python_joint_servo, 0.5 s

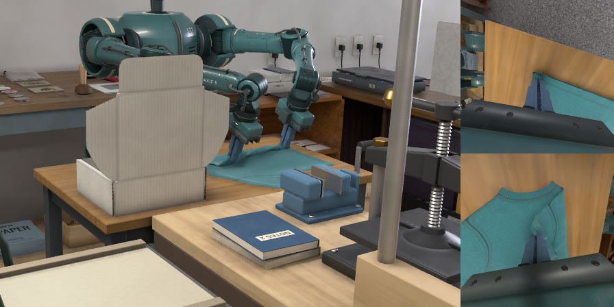R joints 90 4 -102 31 109 -101 -62, 568 -113 35, -33 1 -94, -94 1 33, 4. L joints 95 18 -109 62 115 -92 -51, 513 128 26, -33 1 -94, 94 -2 -33, 3. Torso joints 342. Base. Camera 1995 -1300 561, -74 61 -27, 63 78 4
right.servo_j([1.571, 0.067, -1.773, 0.537, 1.907, -1.767, -1.087])
right.gripper.move(0.004)
left.servo_j([1.663, 0.313, -1.902, 1.078, 2.014, -1.613, -0.885])
left.gripper.move(0.003)
torso.move(0.342)
base.move(0.000, 0.000, 0.000)

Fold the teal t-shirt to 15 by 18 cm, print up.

right.servo_j([1.559, 0.047, -1.774, 0.492, 1.901, -1.770, -1.110])
right.gripper.move(0.003)
left.servo_j([1.656, 0.304, -1.902, 1.058, 2.017, -1.622, -0.894])
left.gripper.move(0.000)
